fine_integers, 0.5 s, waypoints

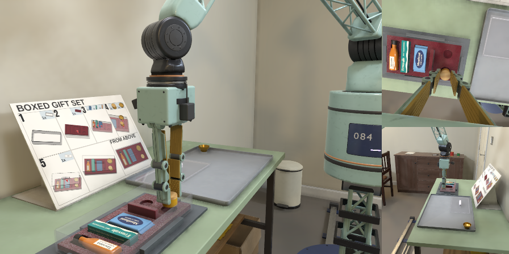R 802 -412 70, 0 0 -100, -100 -2 0, 34. Base. Camera 1323 -53 328, -85 -49 -17, -50 87 -1
80241,-41221,6996,22388,-22008,-18,3432,0,0,0

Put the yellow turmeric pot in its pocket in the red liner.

80166,-41211,6698,22374,-22009,-7,2350,9,-3,1
